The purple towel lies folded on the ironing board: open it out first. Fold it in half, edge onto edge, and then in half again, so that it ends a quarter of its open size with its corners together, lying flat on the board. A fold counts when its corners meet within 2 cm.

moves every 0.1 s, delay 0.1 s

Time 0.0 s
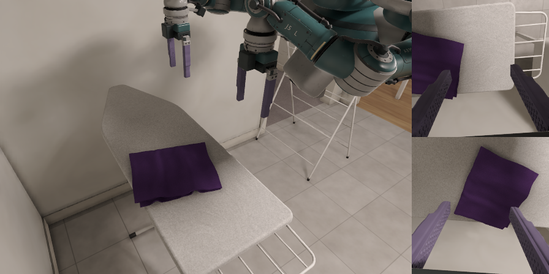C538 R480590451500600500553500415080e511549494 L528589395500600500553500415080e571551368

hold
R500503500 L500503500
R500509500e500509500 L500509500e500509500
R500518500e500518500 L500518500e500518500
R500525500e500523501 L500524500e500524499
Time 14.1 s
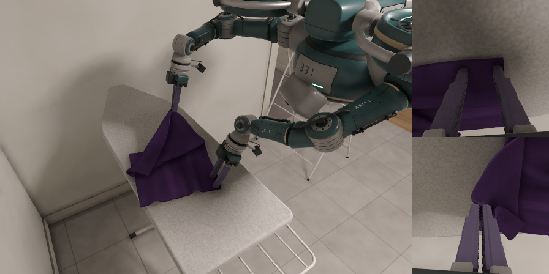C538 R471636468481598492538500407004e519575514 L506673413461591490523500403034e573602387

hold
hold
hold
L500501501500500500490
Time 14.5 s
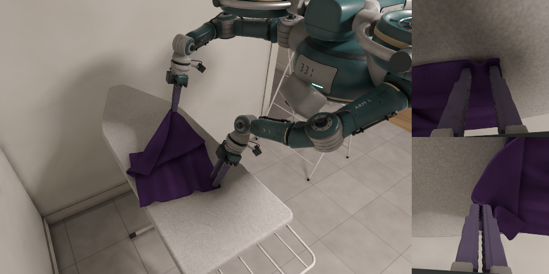C538 R471636468481598492538500407004e519575514 L506673413460591490523500403024e573602387

L500501503
L499501504500500500492
L499501506
L499501506
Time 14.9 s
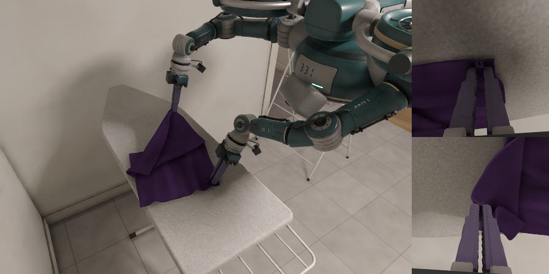C538 R471636468481598492538500407004e519575514 L506673414460591490523500403009e573602388

L499501507
hold
L500501503
hold
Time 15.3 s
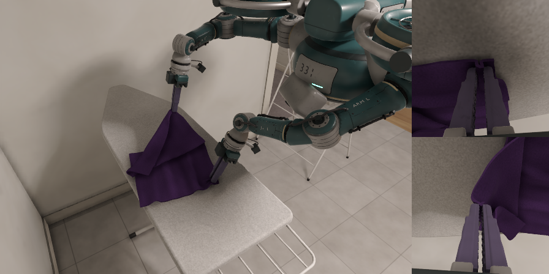C538 R471636468481598492538500407004e519575514 L506673416460591490523499403009e572602390

hold
R491496498500500502500 L494492491501500501500
R483491496499501505500 L488482480500501503500
R477487493498502507500 L484474471499501504500
R476486493498502508500 L484472470500501504500e499484476
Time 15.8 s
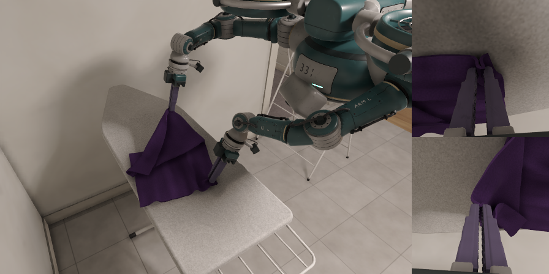C538 R468635467478597491537500407004e518575513 L503669412458590490522500403009e572600387

R475484492497502509500 L484469468500501505500
R474482492497503510500 L484465466499502506500
R473481492497503510500 L485462466498502507500
R473480491497503511500 L485459465498502508500
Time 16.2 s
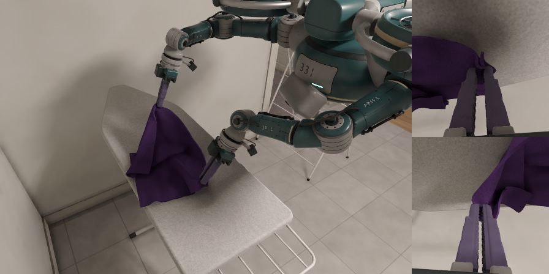C538 R457628464466593489534501406004e517574510 L496656399452587491520501402009e572593376

R474478491497503512500 L487458466499502509500
R474477491497504513500 L488457466499502509500
R474477491496504513500 L488456467498502509500e510481478
R474476491496504513500 L488456468498502510500e510481480
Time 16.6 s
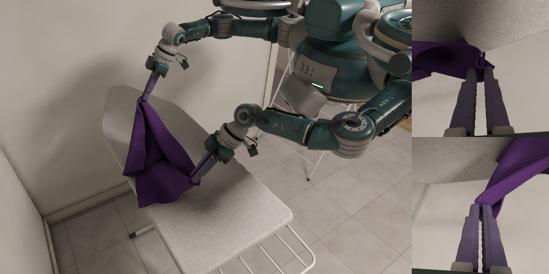C538 R446619460450586487529502404004e515573507 L490638384441580491517501401009e576587365

R473476489496504513500 L486455469498503510500e509483484
R472475488496504513500 L485455470498503510500e509484487
R472475488496504513500 L483457472498502511500
R472476488497504513500 L483460474498502510500
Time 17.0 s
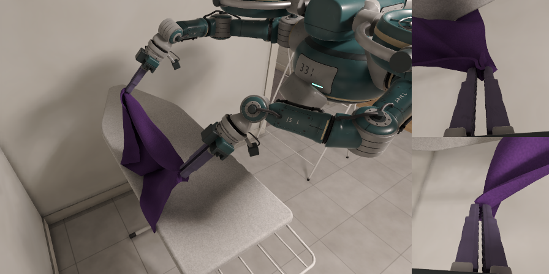C538 R434609456435574486523502403004e513572502 L484619371430571492513501401009e579579358

R473478487497504513500 L484462476499502510500
R474479487497503512500 L484463478499502510500
R476480488497503511500 L484467480498502509500
R478481489497503510500 L485470483498502508500
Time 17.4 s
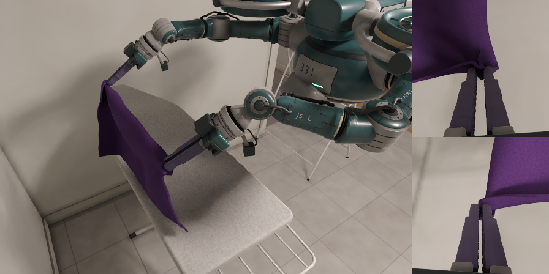C538 R423599451422561487518501402004e511571495 L477603361420560493509501400009e580574357

R486488493498502507500 L491482489499501505500
hold
L500500499
hold
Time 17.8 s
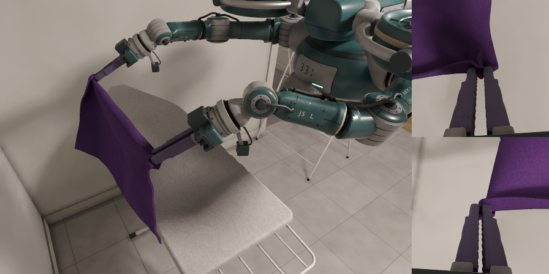C538 R417594448416553487515499401004e510571489 L473594356416553494507500400009e578572358

hold
L501501499
hold
hold
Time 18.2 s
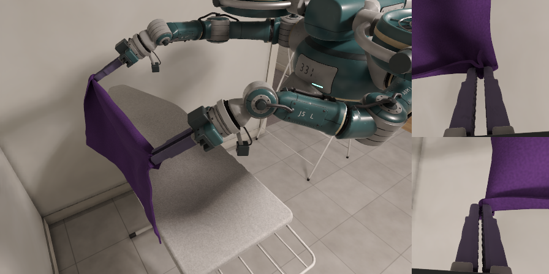C538 R417594448416553487516499401004e510571489 L473594356415553494507500400009e579572358

hold
hold
hold
hold
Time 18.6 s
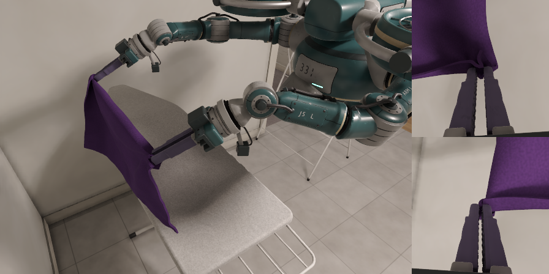C538 R417594448416553487516499401004e510571489 L473594356415553494507500400009e579572358

hold
hold
hold
hold
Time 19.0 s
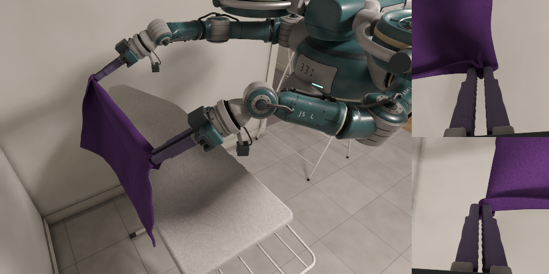C538 R417594448416553487516499401004e510571489 L473594356415553494507500400009e579572358

hold
hold
hold
hold
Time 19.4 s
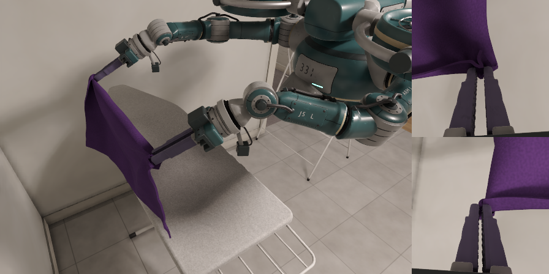C538 R417594448416553487516499401004e510571489 L473594356415553494507500400009e579572358

hold
hold
hold
hold
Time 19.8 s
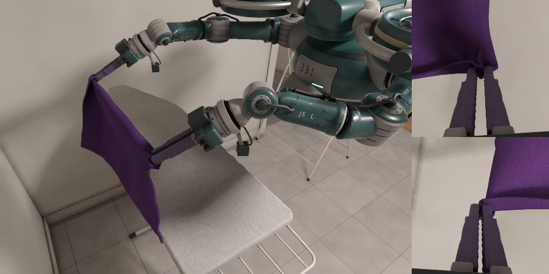C538 R417594448416553487516499401004e510571489 L473594356415553494507500400009e579572358

hold
hold
hold
hold
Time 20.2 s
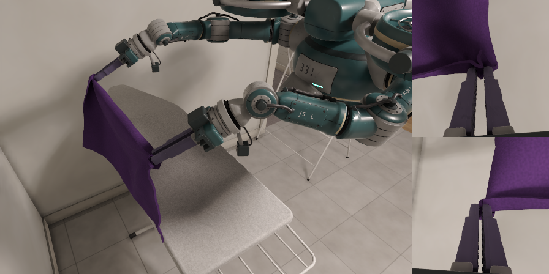C538 R417594448416553487516499401004e510571489 L473594356415553494507500400009e579572358

hold
hold
hold
hold
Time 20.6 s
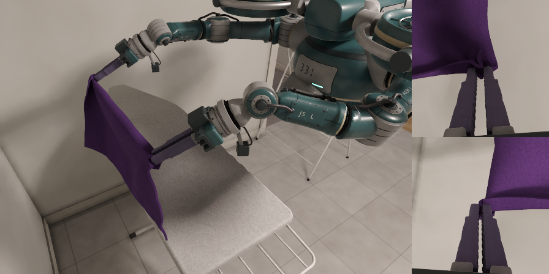C538 R417594448416553487516499401004e510571489 L473594356415553494507500400009e579572358

R509512508501500496500 L510511505501499496500
R518523514502499493500 L519522511501498492500
R523529518503499492500 L524529515502498490500
R525530518503498491500 L525531516502497489500e508504493
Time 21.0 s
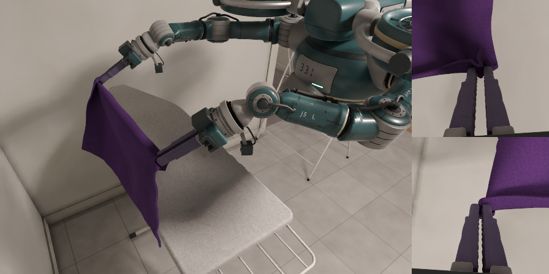C538 R420598450419556486516500401004e511572494 L477598359418557494508501400009e580573356

R527533519504498490500 L527533516502497488500e507504494
R528535520504498489500 L529534517502497487500e507505495
R530537522504497488500 L531537518503497486500e504506497
R531538523504497487500 L532539519503497485500
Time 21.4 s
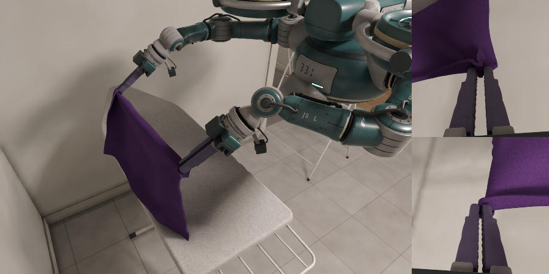C538 R431611457427567486520502402004e514575504 L488611366428570493512502401009e583576353

R533541523504497486500 L534542520503497484500
R533542523504497486500 L534543520503496484500
R534543524505497486500 L534543521503496483500
R534543524505496486500 L534543521503496483500
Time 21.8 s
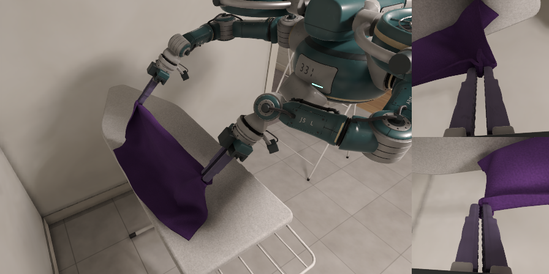C538 R444627465441580486525502403004e518576513 L501627374445583493516503401009e584579354

R534542523504496486500 L534542520503496483500
R534542523504497486500 L534542521503497483500
R534541523505497486500 L534541521503497484500
R533539523505496487500 L533539520503497485500
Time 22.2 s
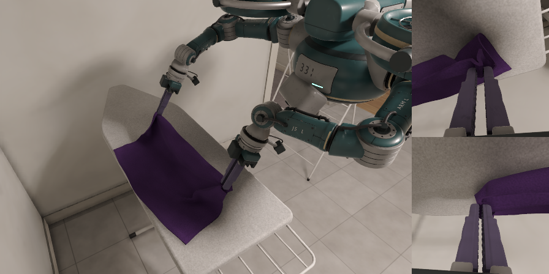C538 R458645474458590488530502405004e522578519 L514645382466594495522503402009e582586357

R532536522504497488500 L532537519503497485500e496513510
R530533521503497489500 L530533518502497487500
R528529519503497490500 L528528516501497489500
R527525519503498491500 L528525516501498490500
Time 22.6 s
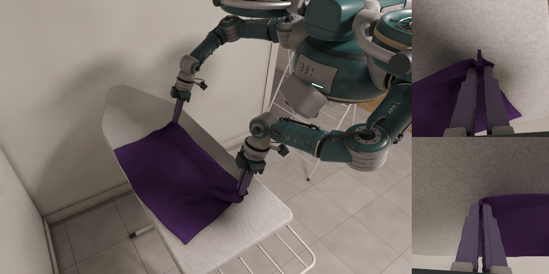C538 R471660482474596491535501406004e525580521 L527660390485599498526502404009e581592361

R526520518503498493500 L526521515501498491500
R524516517502499495500 L524517514501499493500
R522513515502499496500 L522513513501499495500
R518509512501499496500 L518509510501499496500
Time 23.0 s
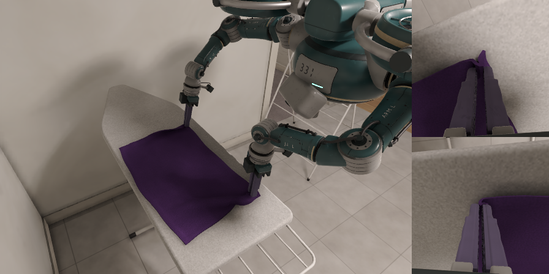C538 R481668489484598493537500407004e527580523 L537669397496600500529501404009e582597363

R511505508 L511505505
L505502502
hold
L502501499
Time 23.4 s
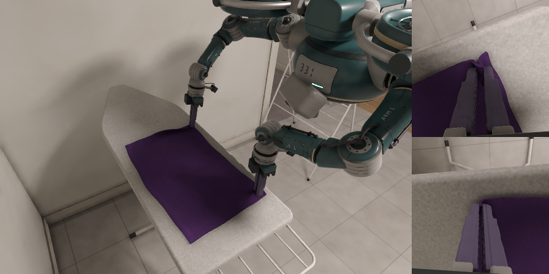C538 R486671492487599494538499407004e528580525 L542671400499600501530501404009e583599364

L502501499
R501500501501500500530 L502501499499500499525
hold
hold
hold
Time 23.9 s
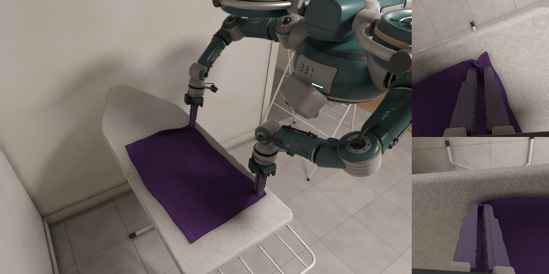C538 R486671492487599494538500407011e528580525 L542671400500600500529500404009e583599364

hold
hold
hold
hold
